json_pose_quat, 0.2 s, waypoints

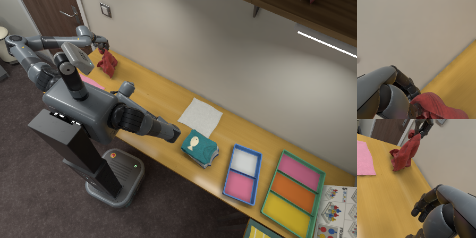R 372 9 1003, 0 0 -100, 87 50 0, 34, tips 17 22 124, 26 72 124, 6 72 124, -15 72 121. L 600 333 1049, 0 0 -100, -98 21 0, 0, tips 16 -43 121, 25 -59 124, 6 -59 123, -13 -55 121. Base. Camera -284 -513 2115, 50 11 -86, 40 -91 11
{"right": {"position": [0.372, 0.009, 1.003], "rotation": [0.001, 0.501, 0.866, -0.001], "gripper": 0.034, "thumb": [0.017, 0.022, 0.124], "index": [0.026, 0.072, 0.124], "middle": [0.006, 0.072, 0.124], "ring": [-0.015, 0.072, 0.121]}, "left": {"position": [0.600, 0.333, 1.049], "rotation": [0.002, -0.627, 0.779, 0.000], "gripper": 0.000, "thumb": [0.016, -0.043, 0.121], "index": [0.025, -0.059, 0.124], "middle": [0.006, -0.059, 0.123], "ring": [-0.013, -0.055, 0.121]}, "base": [0.000, 0.000, 0.000]}

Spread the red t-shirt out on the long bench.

{"right": {"position": [0.373, 0.009, 1.003], "thumb": [0.016, 0.022, 0.124], "ring": [-0.015, 0.073, 0.121]}, "left": {"position": [0.598, 0.321, 1.053], "rotation": [0.001, -0.610, 0.793, -0.001], "thumb": [0.022, -0.072, 0.105], "index": [0.023, -0.040, 0.116], "middle": [0.006, -0.050, 0.119]}}
